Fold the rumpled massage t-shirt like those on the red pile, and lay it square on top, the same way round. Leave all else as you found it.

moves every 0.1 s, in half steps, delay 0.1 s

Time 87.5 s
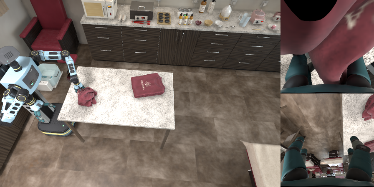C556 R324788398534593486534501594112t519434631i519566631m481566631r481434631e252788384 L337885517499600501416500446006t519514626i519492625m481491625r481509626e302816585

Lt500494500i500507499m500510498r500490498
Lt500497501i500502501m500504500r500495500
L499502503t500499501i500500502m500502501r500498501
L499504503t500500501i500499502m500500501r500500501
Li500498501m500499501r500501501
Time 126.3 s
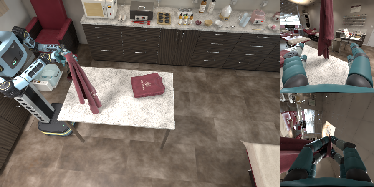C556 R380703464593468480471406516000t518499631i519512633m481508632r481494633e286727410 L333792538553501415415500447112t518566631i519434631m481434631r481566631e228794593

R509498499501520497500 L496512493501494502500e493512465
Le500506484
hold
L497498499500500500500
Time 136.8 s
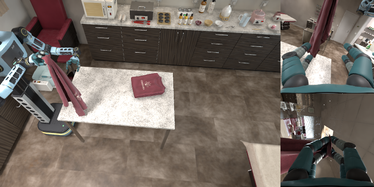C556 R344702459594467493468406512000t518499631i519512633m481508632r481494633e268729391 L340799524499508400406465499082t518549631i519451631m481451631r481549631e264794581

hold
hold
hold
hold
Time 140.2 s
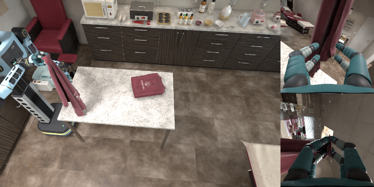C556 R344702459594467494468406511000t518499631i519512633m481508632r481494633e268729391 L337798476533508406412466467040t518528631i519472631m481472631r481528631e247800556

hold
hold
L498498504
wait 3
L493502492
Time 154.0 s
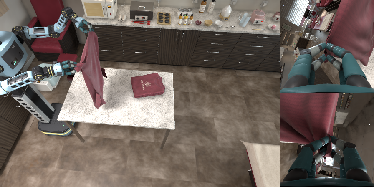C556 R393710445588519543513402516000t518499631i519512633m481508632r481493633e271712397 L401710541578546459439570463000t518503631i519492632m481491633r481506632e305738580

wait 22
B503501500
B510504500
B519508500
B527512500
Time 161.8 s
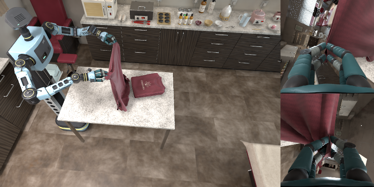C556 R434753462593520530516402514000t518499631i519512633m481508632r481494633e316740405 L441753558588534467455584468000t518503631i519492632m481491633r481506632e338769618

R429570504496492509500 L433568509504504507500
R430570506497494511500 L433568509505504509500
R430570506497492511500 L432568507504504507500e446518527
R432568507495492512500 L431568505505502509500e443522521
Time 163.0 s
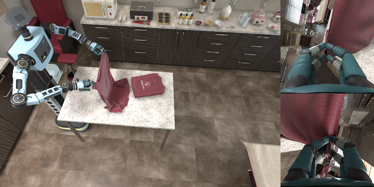C556 R401788465585537538530407522000t518499631i519512633m481508632r481493634e296744398 L409788561582547467445580476000t518503631i519492632m481491633r481506632e308776632

R434568506497492511500 L433566504504502507500e444504507
R434566506497494511500 L433566504504502507500e426528485
R433566504497494511500 L432568507505504509500e406548462
R432568507497494511500 L431570508505504509500e391558440
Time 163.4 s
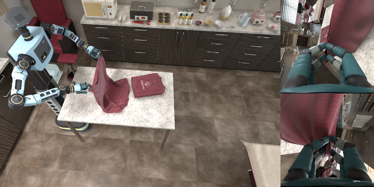C556 R390800466581542541534410525000t518499631i519512633m481508632r481493634e292745397 L398799562579551467441578479000t518503630i519492632m481491633r481506632e298777634

R431568505496492509500 L429570509506502506500e387550434
R431570505496492509500 L431570508506500506500e393534435
R431570505496492509500 L432570510506500506500e405518444
R431570505497494511500 L435568508504502507500e416508451
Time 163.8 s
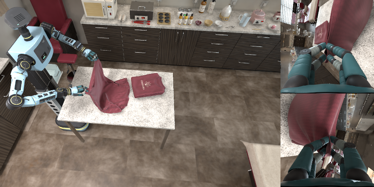C556 R378813467576548544539412529000t518499631i519512633m481508632r481493634e288747397 L385812563576555467437576483000t518503630i519492632m481491633r481506632e276786622

R431570505497494511500 L437568507505502509500e425500458
R432568507497494511500 L437566507505502509500e432494463
R432566507496494509500 L436566505506502506500e436488465
R432566507496494509500 L433568504504502507500e440484472
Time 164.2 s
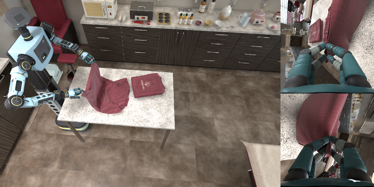C556 R367825468572553546542415531000t518499631i519512633m481508632r481493634e286749398 L374824564574559467434574486000t518502630i519492632m481491633r481506632e264785616

R432568507497492511500 L431568505504502507500e445482477
R434568506497492511500 L431570508504502507500e451478482
R435568503497492511500 L431570508504502507500e457478486
R435568503497494511500 L432570507505504509500e464480486
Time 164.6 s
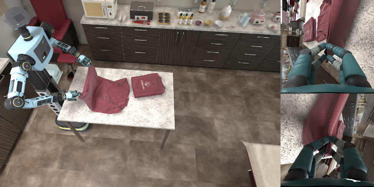C556 R357835469567557547545418534000t518499631i519512633m481508632r481493634e285752398 L364834565571562468432572488000t518502630i519492632m481491633r481506632e257783613

R434568506497494511500 L433570504505504509500
R435566508496494509500 L433568504504502507500
R434566506496492509500 L433568504504502507500
R434568506497492511500 L433566504504502507500
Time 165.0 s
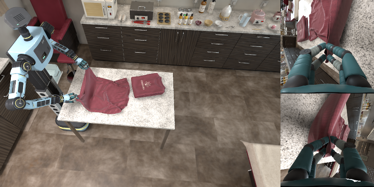C556 R345848470562561549549421538000t518499630i519512633m481508632r481493634e284757400 L352847565568566468428569491000t518502630i519491632m481491633r481506632e250779610

R433570504495494512500e500528512 L434566506505502509500
R433570504495494512500e502532515 L435568508504502507500
R433572504494494510500 L433568509504504507500
R433570504496492509500 L434568510506504506500
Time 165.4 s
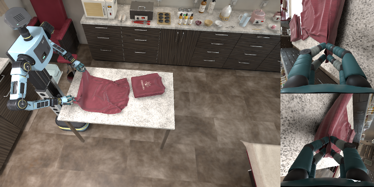C556 R335858471557565550551424541000t518499630i519512633m481508632r481493634e284761402 L342857566565569469426567493000t518502630i519491632m481491633r481506632e248777609

R434568506497492511500 L436568509507504508500
R437562507497494511500 L437566507505502509500
R438558504497494511500 L439562506504502507500
R442550504 L441552506
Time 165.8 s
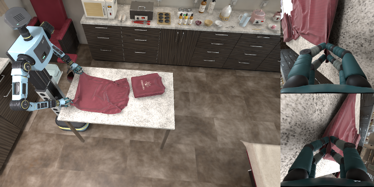C556 R324870472551569551553428544000t518499630i519512633m481508632r481493634e283767405 L331869568562572470424564497000t518502630i519491632m481491633r481506632e247777608

R445542504 L446544506500502504500
R449536504 L448534507
R454530504498500501500 L451530508
R455526506 L453526507
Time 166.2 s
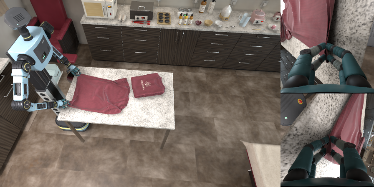C556 R314877472548571551555430545000t518499630i519512633m481508632r481493634e282771408 L322877568560574470422563498000t518502630i519491632m481491633r481506632e247776608

R456524505 L456524505
R471516503 L470516504
L483510503
R496502500
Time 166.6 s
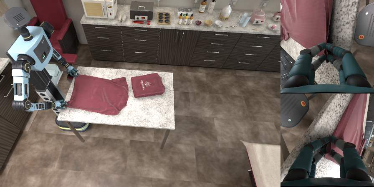C556 R307882473548571551555430546000t518499630i519512633m481508632r481493634e280774410 L315881569560574470422563498000t518502630i519491632m481491633r481506632e246776608

hold
hold
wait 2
R503500501
R504500500
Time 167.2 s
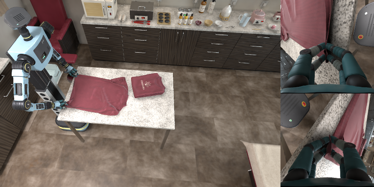C556 R307882473548571551555430546000t518499630i519512633m481508632r481493634e280774410 L314881569560574470422562498000t518502630i519491632m481491633r481506632e246776608

hold
R503500501
hold
hold
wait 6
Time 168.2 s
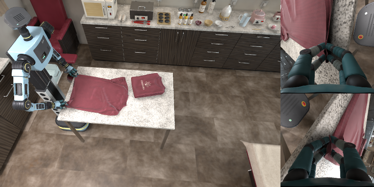C556 R307882473548571551555430546000t518499630i519512633m481508632r481493634e280775410 L314881569560574470422562498000t518502630i519491632m481491633r481506632e246776608

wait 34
R500500500497486499500
R499500498496474498500
R498500497495464499500
R500498496495462499500
R500500496495462499500 L501502502
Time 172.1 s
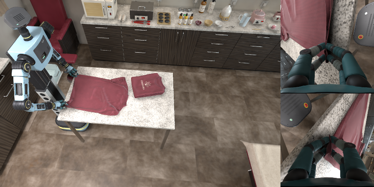C556 R307882473541572556547431554000t518499630i519512633m481508632r481493634e283773409 L314881569560574470422562498000t518502630i519491632m481491633r481506632e246776608

R499500498495460499500
R498500497495460499500
R498498497495460499500
R498498497495460499500
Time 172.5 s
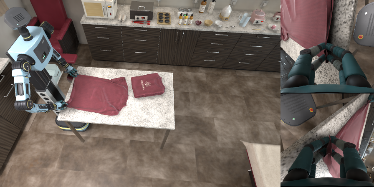C556 R306882472529573562533432566000t518499630i519512633m481508632r481493634e289771408 L314882569560574470422562498000t518502630i519491632m481491633r481506632e246776608

R498500497495462499500t501520487i500463476m500466477r500537474 Lt501479487m500536475r500467477
R500498496495474499500t501513491i500470482m500475484r500528481 L498498501t501487492i500526484m500527483r500476485
R500494496497486499500t501502497i500484492m500488493r500512492 L497494502t500498498i500512494m500512493r500491495
R500490496t501482500i500507497m500511498r500488497 L494492501t500513500i500488498m500489498r500514499
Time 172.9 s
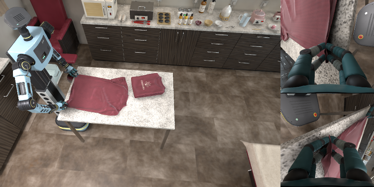C556 R306882471518575564519434573000t518499630i519512633m481508632r481493633e294769407 L314881569560574470422562498000t518503630i519491632m481491633r481506631e246776608

R499488494t501491501i500498498m500502499r500497498 L492490502498498501500t500510501i500498499m500498498r500505500
R496488486t500479501i500512498m500515500r500484498 L485488502493490504500t500520501i500486499m500486499r500518500
R495486475t500492501i500506500m500507501r500493500 L477486504485480506500t500508501i500495500m500495500r500506501
R494486466t500487500i500514500m500514500r500486500 L469484506480474509500t500513500i500487500m500487500r500514500
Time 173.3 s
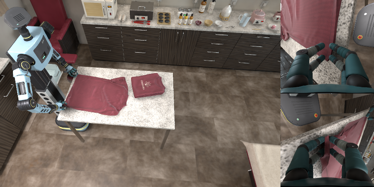C556 R305880470517575564518434573017t519482631i519515631m481516631r481484631e294767406 L312880570560575470421561494018t518518631i519484631m481484631r481516631e244774608

R494484462t500496500i500506500m500506500r500494500 L467482507478472510500t500503500i500495500m500495500r500505500
R493484460t500493500i500509500m500509500r500491500 L466482508477470511500t500507500i500491500m500491500r500509500
R496480461 L471480510477470511500i500495500m500495500r500505500
R506468462t500492500i500509500m500508500r500492500 L495470515478472510500t500508500i500491500m500491500r500508500
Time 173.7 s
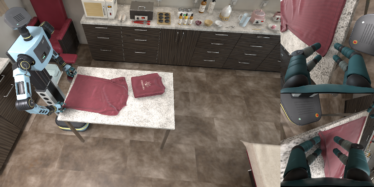C556 R304877463517575564518434573035t519474631i519525631m481525631r481475631e294763404 L307876571560574471420554474035t518526631i519475631m481475631r481525631e241769609

R518454467t500495500i500506500 L520460518480476509500t500504500i500495500m500495500r500505500
R526444469t500491500i500509500m500509500r500491500 L543452522480478509500t500509500i500491500m500491500r500509500
R528444472t500494500 L551450521482480508500
R521458481 L539464515487484505500
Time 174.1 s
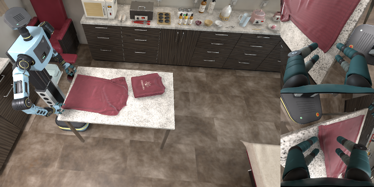C556 R306871458517575564518434573049t519467631i519532631m481532631r481468631e294756401 L309871573560575471422546458047t518532631i519468631m481469631r481531631e241766612

hold
hold
L501498502500500500500
hold
